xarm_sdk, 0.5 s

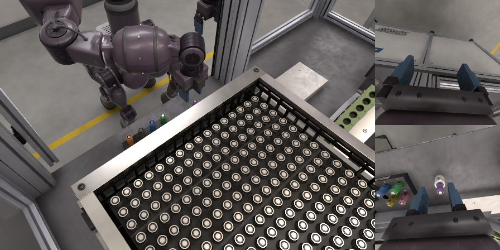R 735 -159 99, 0 1 -100, 0 100 1, 44. L 518 120 108, 0 0 -100, 0 100 0, 94. Camera 1160 -542 744, -43 37 -82, 64 77 2
right.set_servo_cartesian([734.6, -158.7, 98.6, 179.6, -0.2, 179.9])
right.set_gripper_position(395)
left.set_servo_cartesian([517.6, 119.7, 107.8, -179.9, -0.2, -180.0])
left.set_gripper_position(850)

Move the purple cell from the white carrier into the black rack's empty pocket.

right.set_servo_cartesian([752.0, -156.2, 71.5, 179.2, -0.3, 179.9])
left.set_servo_cartesian([516.5, 119.7, 108.7, -179.9, -0.1, -180.0])
